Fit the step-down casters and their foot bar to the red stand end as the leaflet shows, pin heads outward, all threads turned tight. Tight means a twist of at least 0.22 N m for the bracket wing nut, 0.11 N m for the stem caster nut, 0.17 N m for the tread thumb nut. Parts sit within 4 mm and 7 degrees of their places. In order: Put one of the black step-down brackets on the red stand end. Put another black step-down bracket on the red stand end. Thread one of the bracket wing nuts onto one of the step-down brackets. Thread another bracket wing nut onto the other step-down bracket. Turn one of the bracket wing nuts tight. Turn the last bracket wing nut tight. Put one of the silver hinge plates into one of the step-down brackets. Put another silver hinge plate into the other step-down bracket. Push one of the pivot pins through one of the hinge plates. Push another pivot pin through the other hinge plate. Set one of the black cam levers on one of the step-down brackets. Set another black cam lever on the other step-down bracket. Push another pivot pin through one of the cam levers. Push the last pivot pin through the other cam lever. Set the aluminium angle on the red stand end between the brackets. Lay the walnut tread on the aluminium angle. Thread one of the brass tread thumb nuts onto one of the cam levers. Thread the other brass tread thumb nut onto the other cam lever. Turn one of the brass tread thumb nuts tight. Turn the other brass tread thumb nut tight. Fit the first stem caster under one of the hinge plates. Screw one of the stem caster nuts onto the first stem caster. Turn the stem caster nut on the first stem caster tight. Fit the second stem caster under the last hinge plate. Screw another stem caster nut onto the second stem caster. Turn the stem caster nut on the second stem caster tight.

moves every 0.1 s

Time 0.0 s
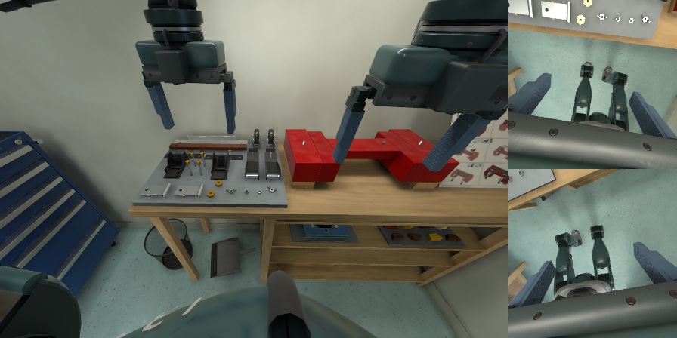C541 R547538300500600499599500487110e612495264 L477536325500600500599500487110e409496294 E508540

hold
R500497500 L500497500
R500490500e500491500 L500490500e500491500
R500481500e500482500 L500482500e500482500
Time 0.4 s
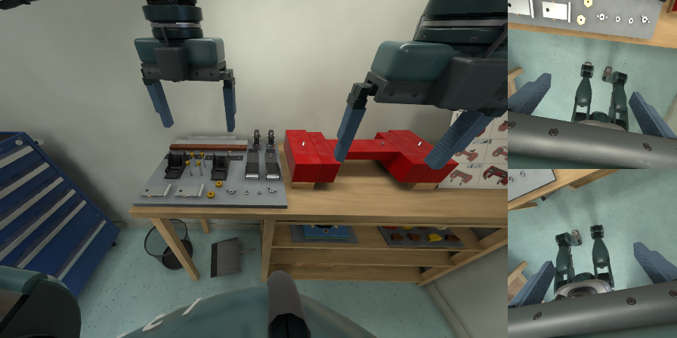C541 R547537300500600499599500487110e612496264 L477536325500600500599500487110e409497294 E508540

R500477500e500477500 L500477500e500477500
R500479500e500478500 L500478500e500478500
R500484500e501481500 L500483500e500481500
R500492500 L500492500
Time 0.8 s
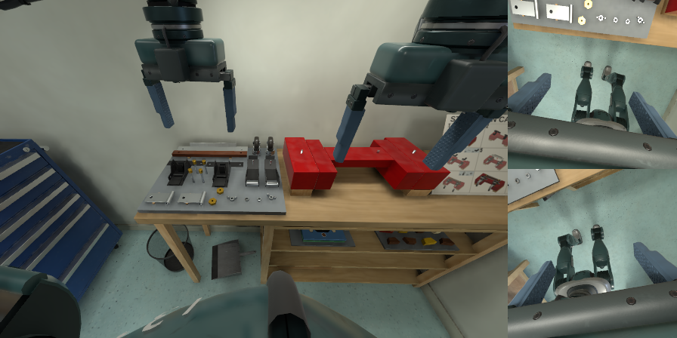C541 R547538300500600499599500487110e612495264 L477536325500600500599500487110e409496294 E508540

hold
hold
hold
hold
E498499
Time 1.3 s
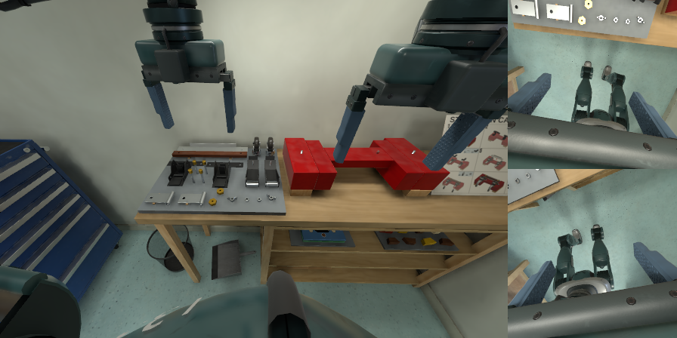C541 R547538300500600499599500487110e612494264 L477536325500600500599500487110e409495294 E508540

E481493
E453482
E425471
E413466
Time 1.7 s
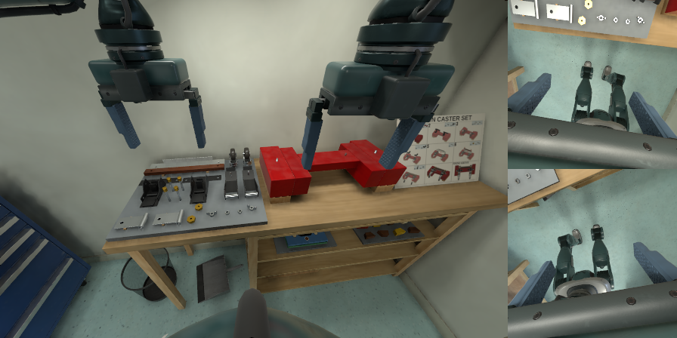C536 R533539307500600499600500507110e603496284 L459538318500600500600500506110e399497274 E497536

E425470
hold
hold
hold
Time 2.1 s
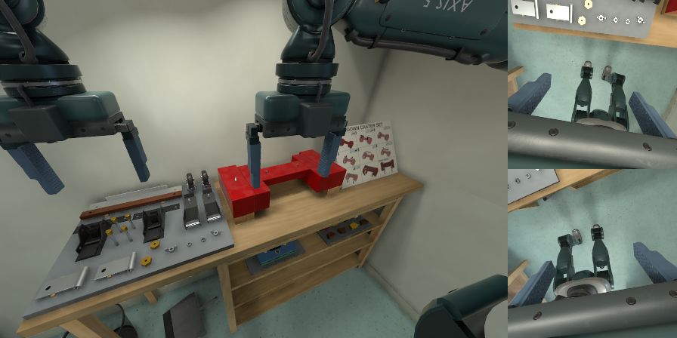C532 R517541311501600499596500527110e590498303 L442539306500600500596500527110e392498251 E485531

hold
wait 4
L502501500500499499500
L505501501500497497500
L508502502500494495500
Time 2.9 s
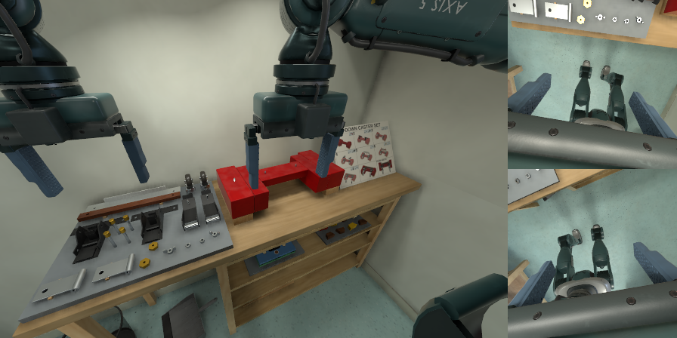C531 R516541311501600499596500527110e590498303 L443540306502600501596498529110e392499251 E485531

L512503502500491492500
L516504503499488489500
L520504504498486487500e498502500
L524503505497482485500e498501500
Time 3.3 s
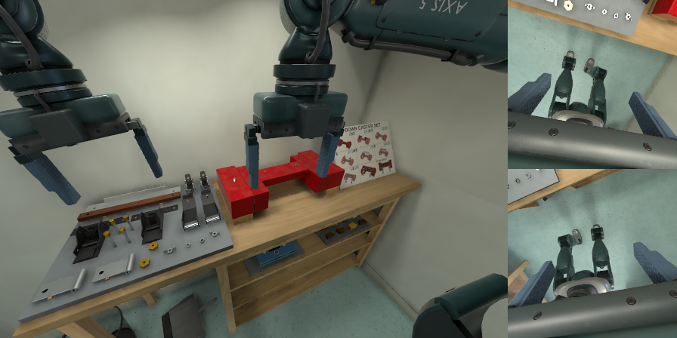C531 R516541311501600499596500527110e590498303 L449541307516599501589485544110e391500251 E485531

L527501506496479482500e497503500
L529499507494476480500e495506500
L530496509492473478500e495507501
L532493511489470475500e495508501
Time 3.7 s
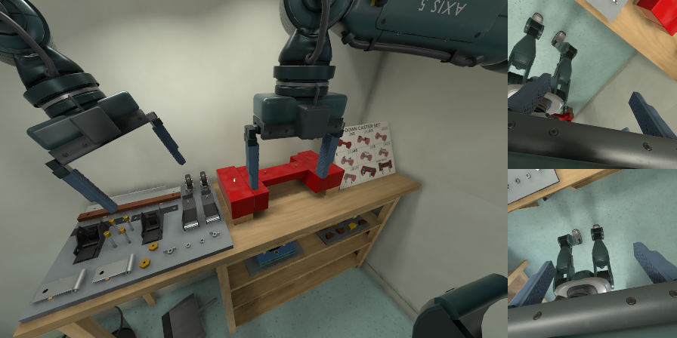C531 R516541311501600499596500528110e590498303 L461541310542591503562469572110e390502252 E485531

L532489514486468473500e495508501
L530485517482466472500e495509501
L527481520479465470500e494509501
L522479524475463468500
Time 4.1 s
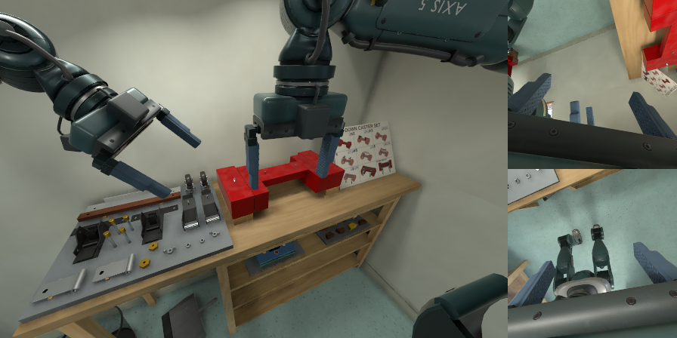C531 R516541311501600499596500527110e590498303 L474535317572569512508476597110e387505252 E485531

L516476528471463467500
L509476533468462465500
R500500500 L501476538465462463500
L492478540463463461500
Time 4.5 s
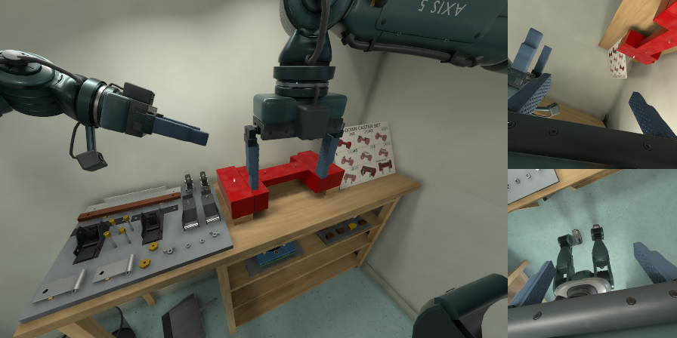C531 R516541311501600499596500527110e590498304 L478525331587537532456529585110e385509252 E485531

L483482543462464459500
L474488545461465458500
L466495545461465456500
L458502544461465455500
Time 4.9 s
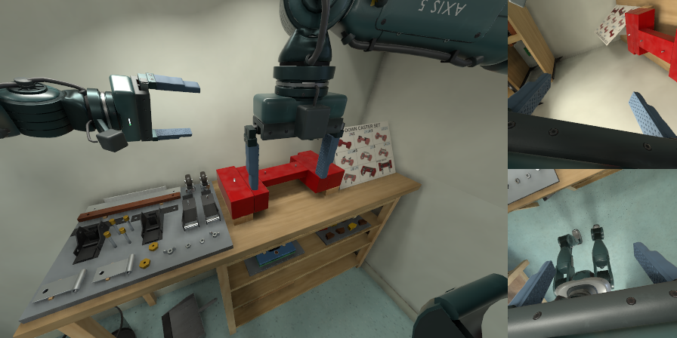C531 R516541311501600499596500527110e590498303 L467520349577511562465589528110e383513252 E485531

L452511540463466455500
L448519535465467455500e494513499
L445527530467467455500e495512499
L444532523470467456500e496510499
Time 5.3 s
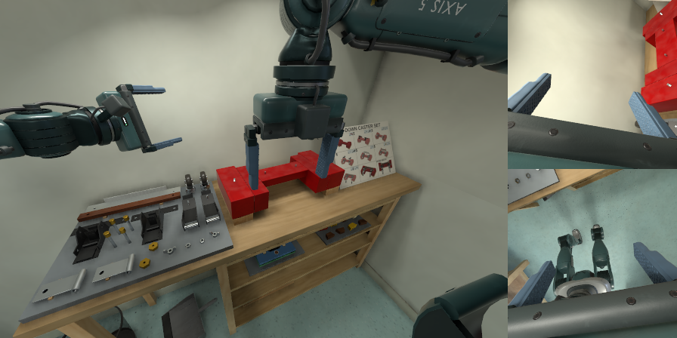C531 R516541311501600499596500527110e590498303 L446527364546509588530592475110e381518251 E485531

L444538515473466458500e496509499
L445543508475466460500e496508498
L449545501478467463500e496507498
L453545495481468466500e497506498
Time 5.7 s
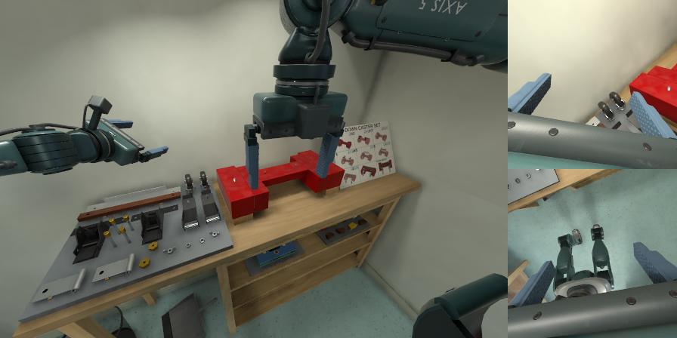C531 R516541311501600499596500528110e590498303 L423544368511526596585547478110e379521251 E485531

L457544489483469469500e497507498
L461543485485470473500e497507498
L467539483487472477500e498505499
L472535482489474480500e499504500
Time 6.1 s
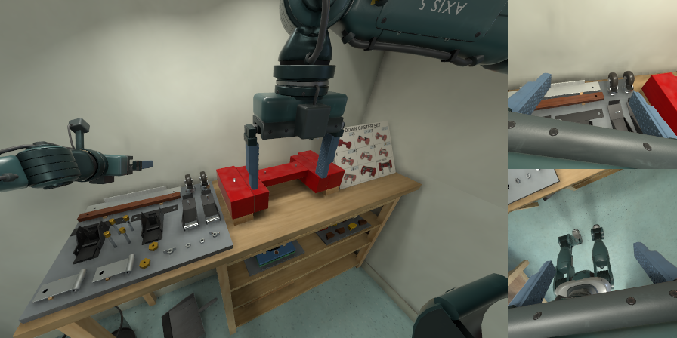C531 R516541311501600499596500527110e590498303 L407562362486547587599507513110e378524250 E485531

L477530481490476483500e498505499
L481526482492479486500e499503500
L485522484494483489500
L488517487495487492500
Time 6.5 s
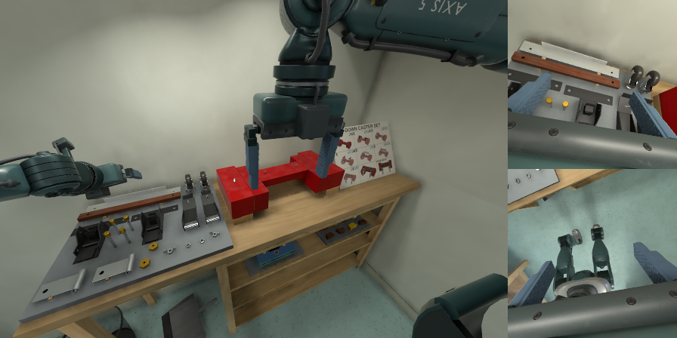C531 R516541311501600499596500528110e590498303 L399573355473561575590489542110e377526249 E485531

L492512489496490495500
L495507493498494497500
hold
hold
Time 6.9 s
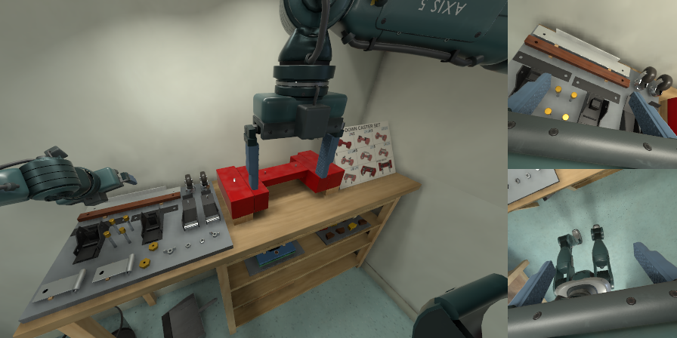C531 R516541311501600499596500528110e590498303 L396577351469565569585486551110e377527249 E485531

L500500501499500500500
hold
L500499500500500500500
R500500499
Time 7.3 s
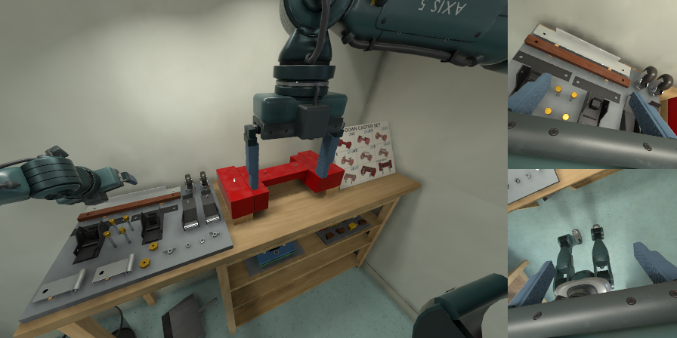C531 R516541311501600499596500527110e590498303 L396577352469565569585486551110e377527249 E485531

R498501497498502501500 L500500500
R494501494496505504500
R490502490493508506500
R487502486490510507500
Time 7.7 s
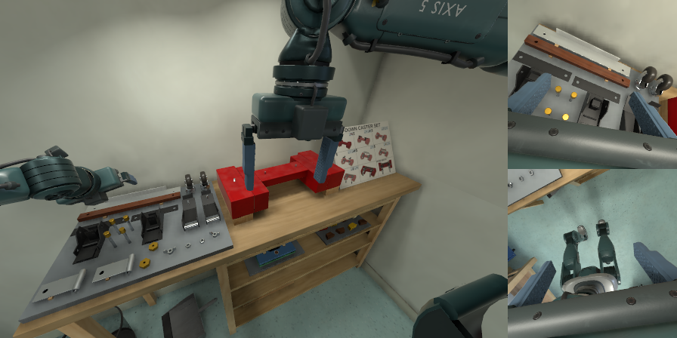C531 R514542308496600494598505521110e590498304 L396577352469565569585486551110e377527249 E485531

R483501482486514508500
R479499478483518510500e503504501
R476495475479521511500e504504500
R474490474475524511500e505506501
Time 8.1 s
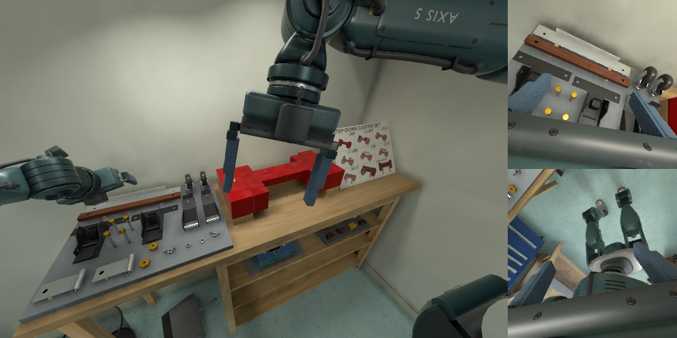C531 R506541300479594474598520494110e591500305 L396577352469565569585486551110e377527249 E485531

R472485474471527509500e505508503
R470480475466530508500e505509504
R468473479461532506500e506509504
R468466485456534504500e506510503
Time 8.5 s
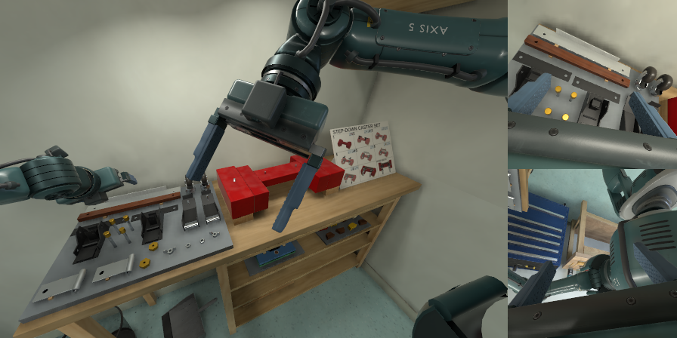C531 R493533289453572449582515445110e593503306 L396577352469565569585486551110e377527249 E485531

R468460493452535502500e507511503
R469456502447535499500e507511503
R472455514441534497500e507512503
R476457527437533495500
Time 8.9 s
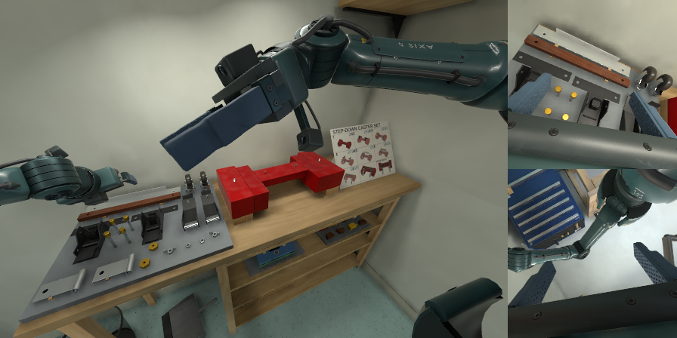C531 R480516290425530441545459421110e595507307 L397577352469565569585486551110e377527249 E485531

R479461539434531493500
R484468549431529493500
R489479557428527493500
R495491563426525493500
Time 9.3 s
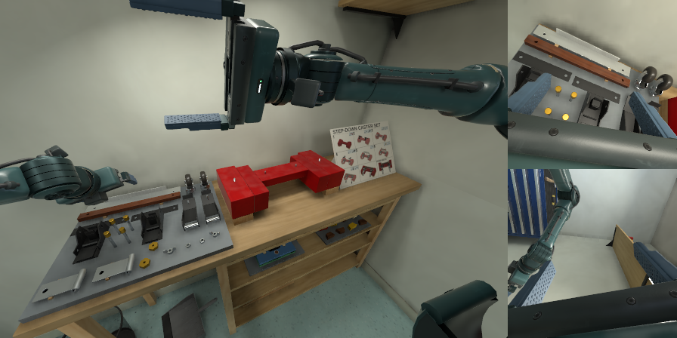C531 R473502309405494469512402482110e598512308 L397577352469565569585486551110e377527249 E485531

R500504566426523494500
R505517565427521496500
R509529560428520497500
R512539553430520498500
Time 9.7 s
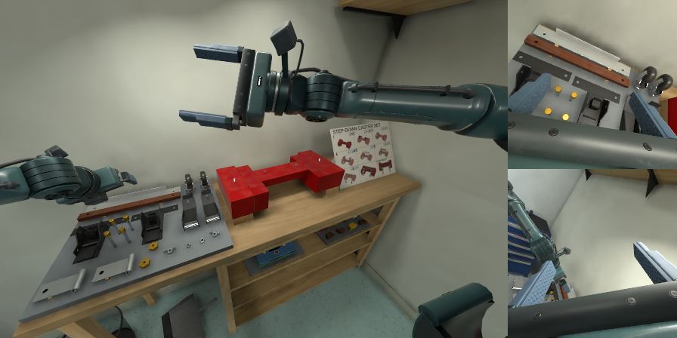C531 R474509335401492511514434574110e601516308 L396577352469565569585486551110e377527249 E485531

R515546544433520499500
R518552534436519499500e506511500
R519554525440518499500e504504498
R519552515445518499500e505503497
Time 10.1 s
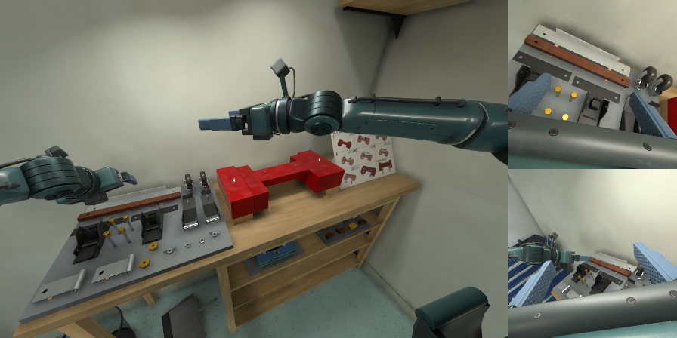C531 R481529350408518535538517591110e604521308 L396577352469565569585486551110e377527249 E485531

R518551506449517499500
R518547500454516498500
R517541495459515498500
R515536491464513497500
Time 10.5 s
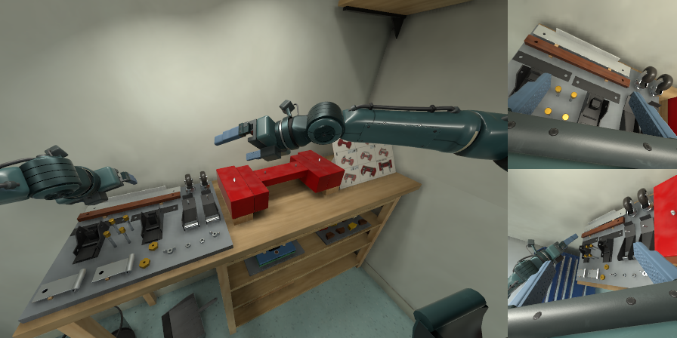C531 R489549351418545535557566550110e605524308 L396576352469565569585486551110e377527249 E485531

R512530490470511497500
R510523491477509498500
R508517492483507498500
R506511494488504498500
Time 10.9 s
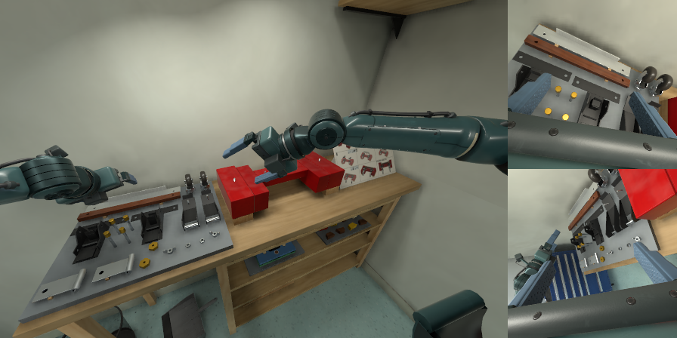C531 R493559347424559527564575515110e606525307 L396576352469565569585486551110e377527249 E485531

R503506497493502499500
R501502499
hold
hold
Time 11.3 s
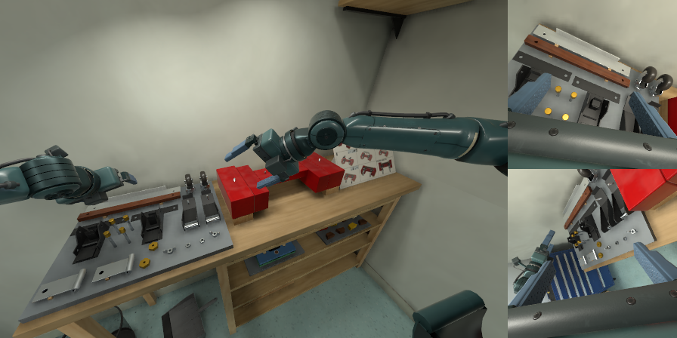C531 R494561346425562524565575509110e606525307 L396576352469565569585486551110e377527249 E485531

R493507500500500498468 L506508497496502499468
R486516500499499495500 L513517494489506498500
R477530500496498486500 L520527491478512497500e509493515
R471540500494497477500 L524533488468516495500
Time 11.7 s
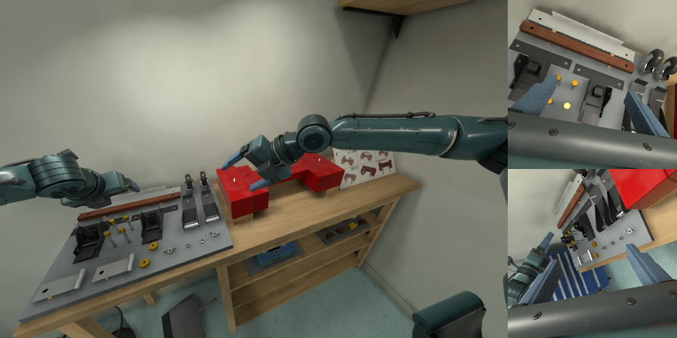C531 R489567346431569522572569509086e599523312 L401583350476576560589492546091e378526252 E485531

R464549499492496469500e421479534 L528536485462520494500
R463553499490496465500e406486530 L529536483461521493500
R464551498490496464500e400496521 L527530483466519493500
R466547497491496467500 L523525485472516495500
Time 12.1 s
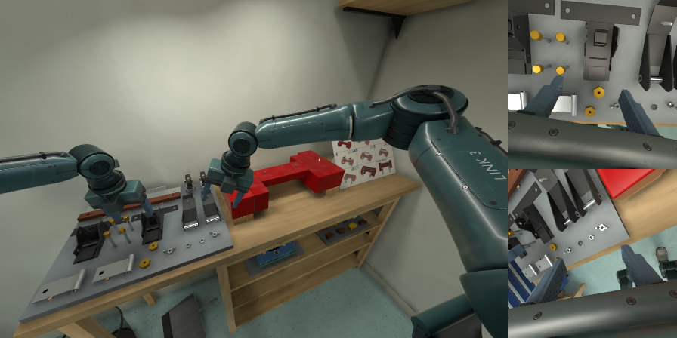C531 R475588345470595508595529507078e563518324 L413597343496598517598500521078e386527266 E485531

R471538497493496474500 L516518490482510497500
R476530498495497481500 L511512494490505498500
R483521499498499489500 L505506497
R489513499 L502502499
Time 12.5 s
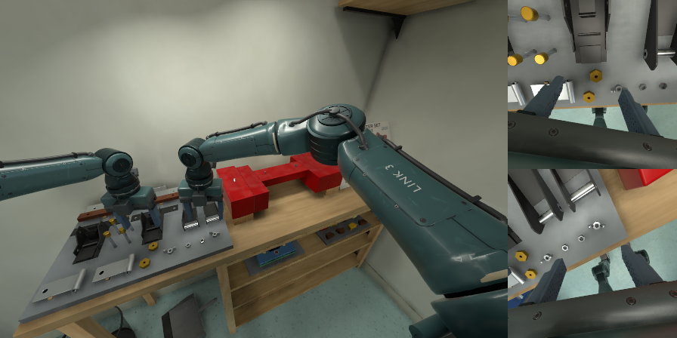C531 R465601344499600500599501510078e535526324 L418603340500600500599500511078e391531272 E485531

R495506501501500499500
R498502501
hold
hold
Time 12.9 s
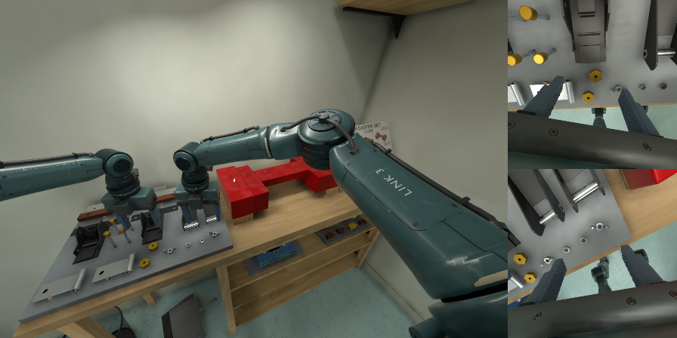C531 R463603344500600501599500510078e533527323 L418603340500600500599500511078e391531272 E485531

B501500501
B508501508
B521503521
B537507537
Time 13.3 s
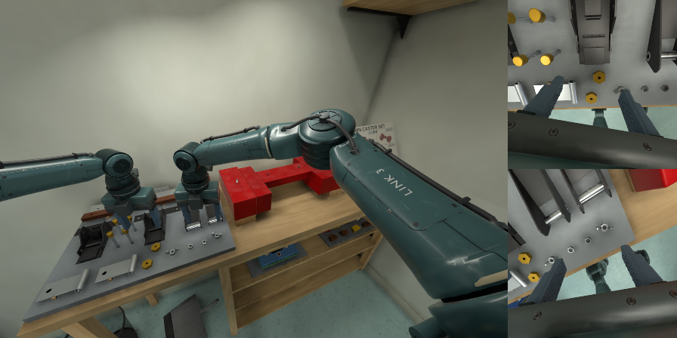C531 R463603344500600501599500510078e532527324 L418602341500600500599500511078e390531273 E485531

R498502502499500500500 B550509549
B557511556
B559511559
B557511557
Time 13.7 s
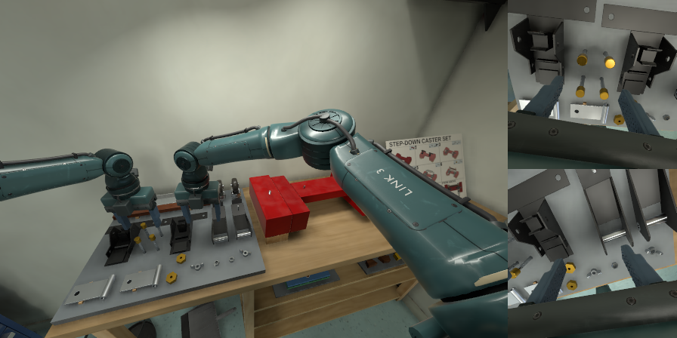C531 R463603344500600500599500510078e533527323 L418603340500600500599500511078e391531272 E485531

B550509550
B538507538
B524504524
hold
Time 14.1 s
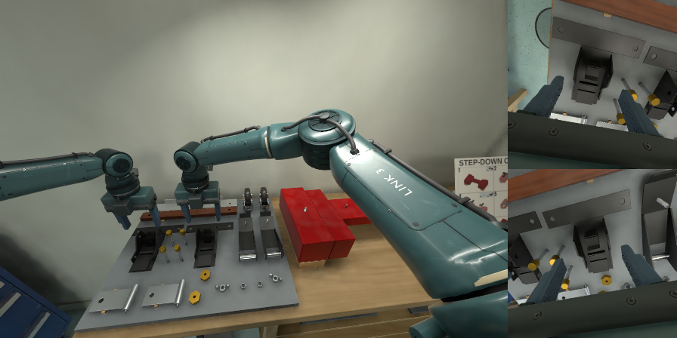C532 R463603344500600500599500510078e533527323 L418603340501600500599499511078e391531271 E485531

hold
hold
hold
hold
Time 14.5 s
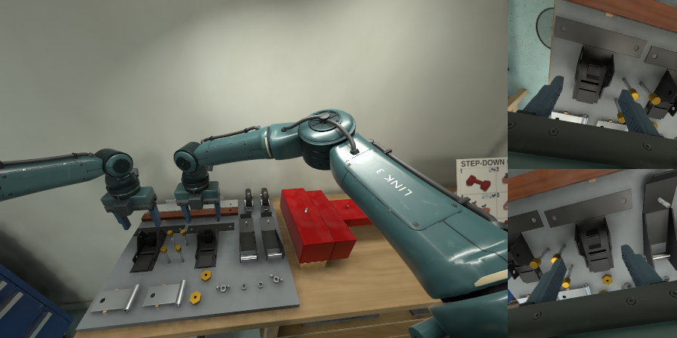C531 R463603344500600500599500510078e533527323 L418603341500600500599500511078e391531272 E485531

hold
hold
R500509499 L500508499
R500517499 L499517498
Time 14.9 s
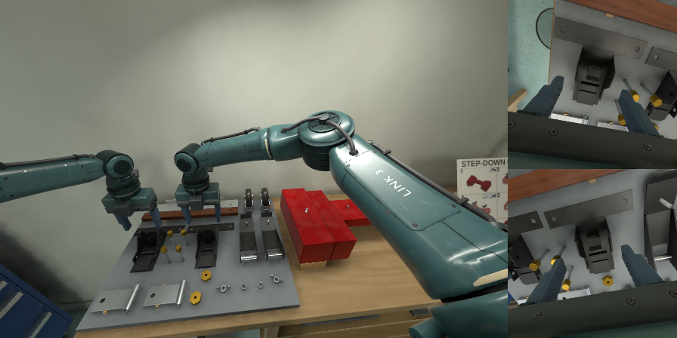C531 R463605344500600500599500510078e533528324 L418605340500600500599500511078e391531272 E485531

R500520499 L499520498
R500515499500499500500 L499515498
R500509500 L500509499
hold
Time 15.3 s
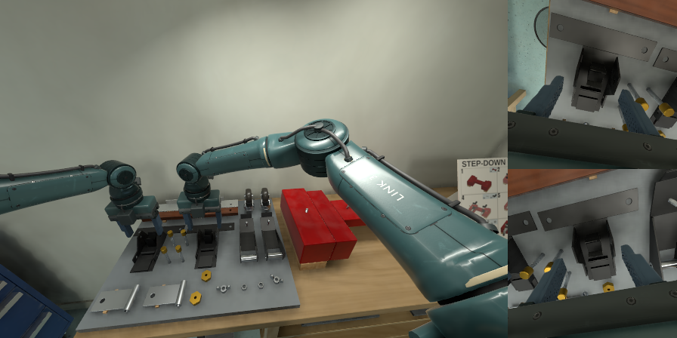C531 R463611344500600500599500511078e532532324 L418610340500600500599500511078e390535272 E485531

hold
hold
R501509500 L501507503
R502518501499501499500 L502515506501501500500
R502527502 L502522506
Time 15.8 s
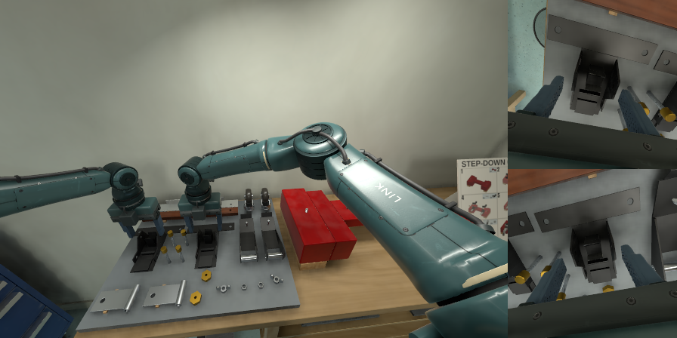C531 R464614344500600500599500511078e532534324 L418613341500600500599500511078e391536274 E485531

R501529502e494516500 L502524504
R501525500e495513500 L501522501
R500518500500500500460e496508499 L500516500500501500460
R500509500500500500460e497506500 L500508500500500500460
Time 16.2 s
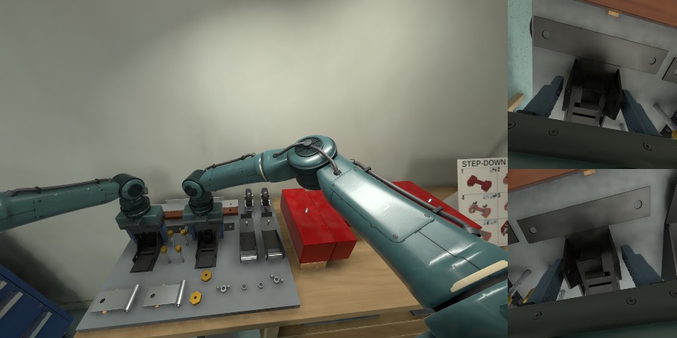C531 R464624344501600499599499511076e530539324 L419622342500600501599500510078e393541275 E485531

R500503500500500500460e499502500 L500502500500500500460
R500500500500500500460 L500500500500500500460
R500500500500500500490 L500500500500500500460
R500500500500500500490 L500500500500500500490
R500498500500500500490 L500500500500500500490
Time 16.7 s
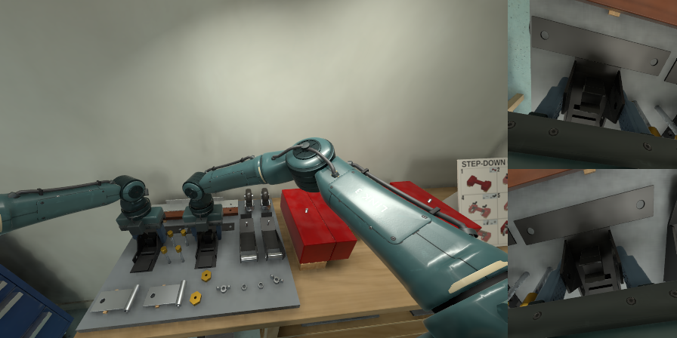C531 R464625344501600499599499511062e529540324 L419623342500600501599500510062e393541276 E485531

R500490500 L500500500500500500490
R502478500 L500498500
R509463503500499500500 L500490500
R520454506500498500500 L501479500e499487498
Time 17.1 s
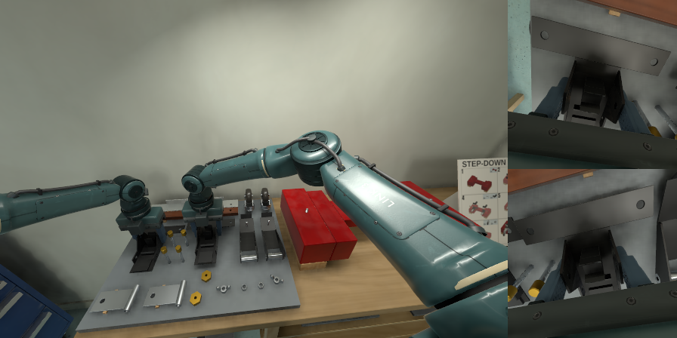C531 R465618344501600499599499511062e533536324 L419622342500600500599500510062e393541275 E485531

R537454511500496501500e539468504 L505463501501499500500e498478497
R550459515500494501500e550471503 L510451500500497500500e500475497
R560466518500493500500e556478501 L523446500500495500500e506473500
R562471519500492500500e557484498 L536448500500492500500e513473505
